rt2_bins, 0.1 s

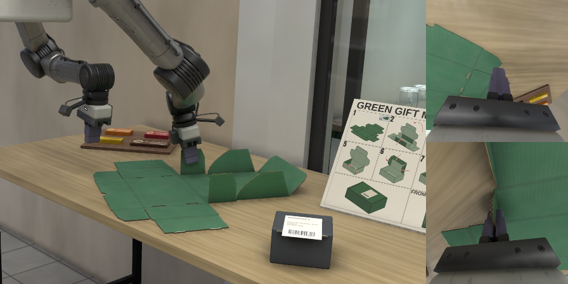R 500 15 52, 20 -5 -98, -23 -97 0, 2. L 235 104 117, -2 14 -99, -13 98 14, 0. Base. Camera -422 -1491 532, 54 81 -24, 84 -54 4

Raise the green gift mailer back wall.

0 123 133 128 128 128 144 254 128 128 128 128 128 128 252 128 128 128
